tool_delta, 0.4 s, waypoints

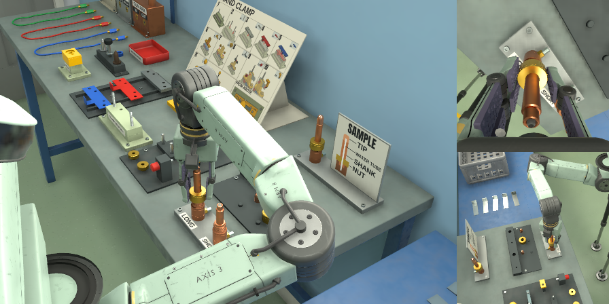R -56 684 842, 0 100 0, 100 0 -8, 34. Base. Camera 1633, 1 57 82, 100 -1 0

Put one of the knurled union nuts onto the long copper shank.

R500500510500500500467 B500500500
